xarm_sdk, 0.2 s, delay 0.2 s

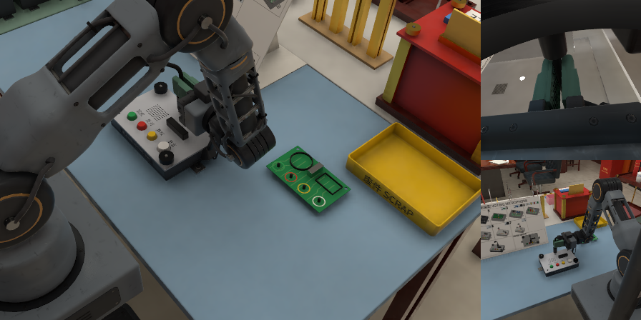R 449 160 114, -1 100 -1, -100 -1 -3, 7. Base. Camera 10 -482 787, 45 48 -75, 76 -65 4
arm.set_servo_cartesian([448.5, 160.2, 113.8, -106.5, 88.0, -16.2])
arm.set_gripper_position(64)
base.move(0.0, 0.0, 0.0)

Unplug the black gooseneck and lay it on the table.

arm.set_servo_cartesian([448.5, 160.3, 131.9, -104.3, 88.0, -13.9])
arm.set_gripper_position(0)
base.move(0.2, 0.0, 0.0)
